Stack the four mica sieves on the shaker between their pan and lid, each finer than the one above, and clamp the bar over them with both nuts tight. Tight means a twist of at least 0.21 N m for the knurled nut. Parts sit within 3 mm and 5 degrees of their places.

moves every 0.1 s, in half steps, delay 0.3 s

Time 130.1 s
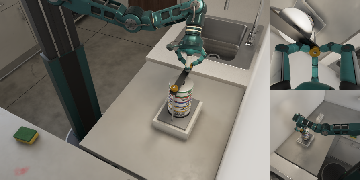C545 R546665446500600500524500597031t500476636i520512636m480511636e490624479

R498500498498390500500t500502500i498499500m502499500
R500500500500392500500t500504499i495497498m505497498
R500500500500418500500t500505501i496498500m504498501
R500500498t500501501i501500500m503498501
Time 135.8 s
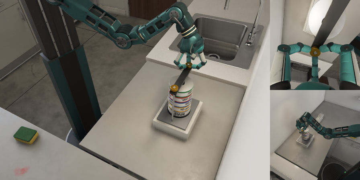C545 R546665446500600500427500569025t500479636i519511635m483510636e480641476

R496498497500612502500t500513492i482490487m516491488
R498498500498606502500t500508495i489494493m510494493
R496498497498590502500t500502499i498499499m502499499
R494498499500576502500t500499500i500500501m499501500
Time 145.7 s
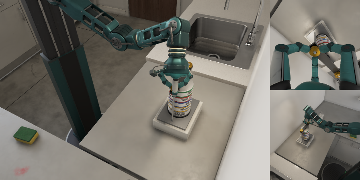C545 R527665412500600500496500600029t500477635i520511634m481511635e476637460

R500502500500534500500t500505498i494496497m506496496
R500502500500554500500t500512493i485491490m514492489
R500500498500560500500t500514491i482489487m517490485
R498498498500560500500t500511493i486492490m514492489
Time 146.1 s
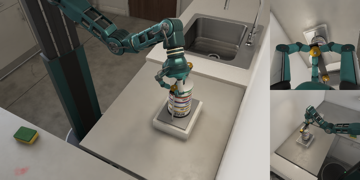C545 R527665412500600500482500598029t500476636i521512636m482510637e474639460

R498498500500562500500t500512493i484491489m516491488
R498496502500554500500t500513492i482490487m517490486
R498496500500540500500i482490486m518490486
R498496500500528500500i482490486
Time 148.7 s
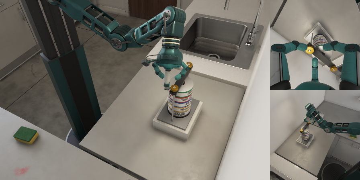C545 R521657416500600500520500598048t500468637i528516636m472516637e477636461

hold
R500500500
hold
hold
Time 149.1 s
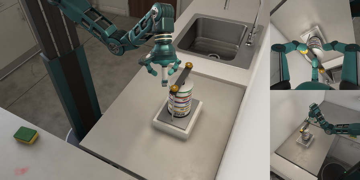C545 R516655418500600500499500600048t500468637i528516637m472516637e473641462

hold
hold
hold
hold
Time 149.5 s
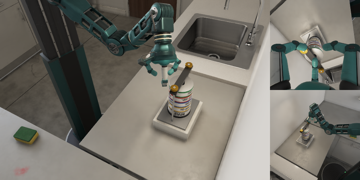C545 R516655418500600500498500600048t500468637i528516637m472516637e473641462

hold
hold
hold
hold
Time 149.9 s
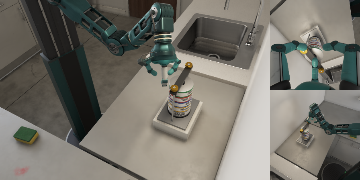C545 R516655418500600500499500600048t500468637i528516637m472516637e473641462

hold
hold
hold
hold
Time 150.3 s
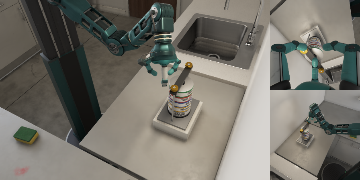C545 R516655418500600500499500600048t500468637i528516637m472516637e473641462

done
